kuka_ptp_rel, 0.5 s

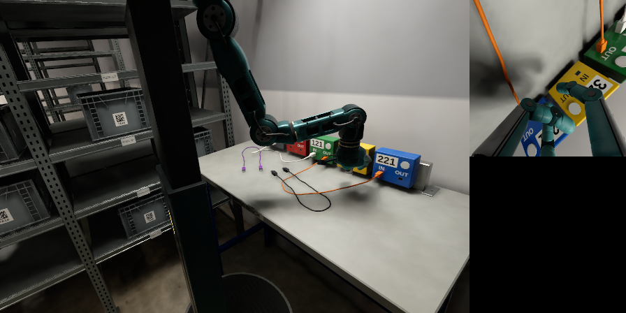R joints 35 13 91 1 -103 -63, 471 -166 72, 57 31 -76, 67 36 65, 37, tips 0 29 106, 22 13 153, -22 13 152. Torso joints 836. Base. Camera -216 -687 479, 37 85 -38, 90 -43 -10

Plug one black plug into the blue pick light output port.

PTP_REL {A1 -10.10, A2 -9.57, A3 9.82, A4 -0.34, A5 -0.21, A6 -23.33}
GRIP(36.9)
